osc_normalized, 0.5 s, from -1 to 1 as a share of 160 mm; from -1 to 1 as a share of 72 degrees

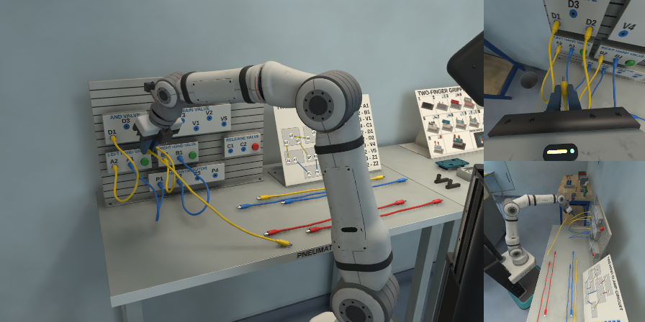R 631 -231 248, 53 -31 -79, -53 -85 -2, 12. Base. Camera 149 679 606, 22 -90 -37, -97 -24 0

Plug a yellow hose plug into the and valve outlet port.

[0.408, -0.282, 0.142, -0.024, -0.009, -0.252, 1.00, 0.000, 0.000, 0.000]
